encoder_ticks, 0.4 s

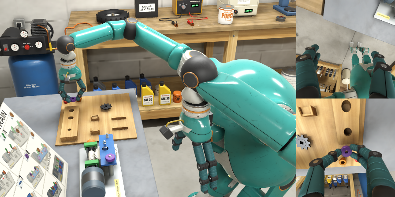R joints 125 92 -96 85 107 -88 35, 530 -442 63, 0 0 -100, 95 -30 0, 19, tips 0 -18 145, 12 18 147, -12 19 146. L joints 136 89 -69 112 -57 111 -30, 394 266 228, 0 0 -100, 0 -100 0, 126, tips 0 75 145, 12 -74 147, -12 -74 147. Torso joints 383. Base. Camera 716 741 742, -35 -79 -51, -91 41 -1
3465,3096,952,3017,3263,1050,2448,19,0,-18,145,12,18,147,-12,19,146,3600,3066,1257,3317,1405,3311,1706,126,0,75,145,12,-74,147,-12,-74,147,383,0,0,2048

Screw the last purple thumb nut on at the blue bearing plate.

3523,3066,962,3085,3281,1014,2185,5,0,-5,140,12,8,143,-12,10,143,3603,3066,1258,3316,1406,3313,1707,126,0,75,145,12,-74,147,-12,-74,147,382,0,0,2048
